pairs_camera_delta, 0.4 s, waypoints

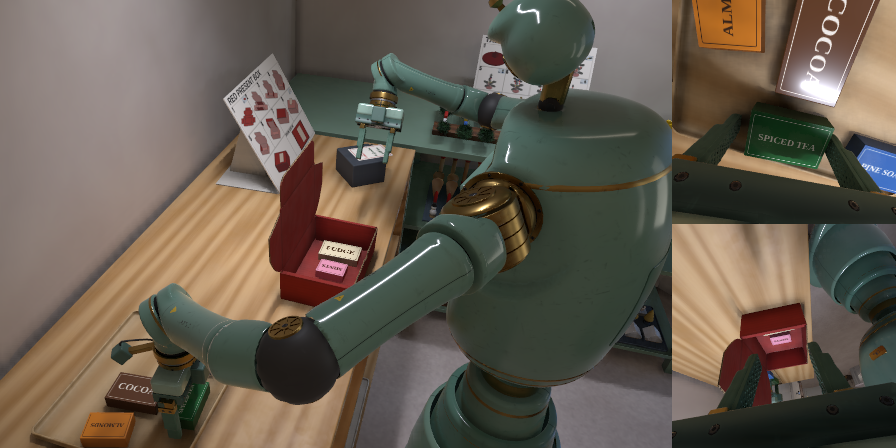R 89 -165 1308, -19 98 0, 97 19 -18, 55. L -253 305 907, -5 82 57, 13 -56 82, 97. Base. Camera 1597, 5 -82 -56

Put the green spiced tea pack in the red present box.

R: position x=+1 y=+0 z=+1 rotation rx=+0.4 ry=-0.2 rz=+0.1 | L: position x=+0 y=-2 z=-2 rotation rx=+0.1 ry=-0.1 rz=+0.1 grip=-26 | base forward=+0 left=+0 turn_left=+0.0
